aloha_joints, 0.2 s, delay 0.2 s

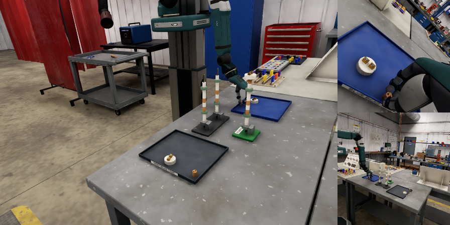R joints -78 80 94 -30 0, 160 523 27, 0 0 -100, 22 98 0, 7, tips 15 34 125, 21 58 125, 4 54 125. Torso joints 877. Base. Camera 1205 908 473, -69 -59 -42, -62 78 -8
[-1.353, 1.392, 1.632, -0.526, 0.001, 0.07, 0.015, 0.034, 0.125, 0.021, 0.058, 0.125, 0.004, 0.054, 0.125, 0.877, 0.000, 0.000, 0.000]

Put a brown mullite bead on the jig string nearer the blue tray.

[-1.352, 1.362, 1.660, -0.524, 0.000, 0.00, 0.015, 0.038, 0.124, 0.021, 0.055, 0.124, 0.004, 0.054, 0.125, 0.877, 0.000, 0.000, 0.000]
